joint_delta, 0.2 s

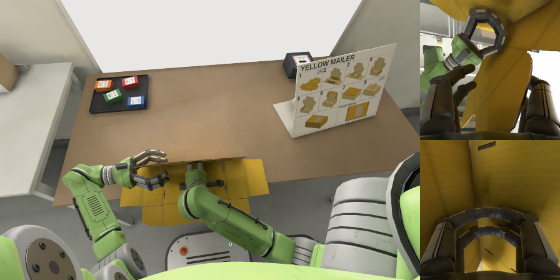R joints -55 -29 25 104 120 94 29, 377 7 755, 62 -1 -79, -79 2 -62, 0, tips 19 -6 130, 18 3 130, -18 3 130, -18 -6 131. L joints 30 -15 22 82 156 -160 -103, 369 107 871, 5 -100 -7, 99 6 -16, 55, tips 18 36 147, 18 -34 146, -18 -34 146, -18 35 147. Torso joints 667. Base. Camera 95 -10 1497, 49 -7 -87, -13 -99 0

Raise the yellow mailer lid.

R495506487485497483525500t500519485i500474476m500474475r500530475 L496505502496492508515484t501495499i500500500m500500500r500500500 T499 B500500500
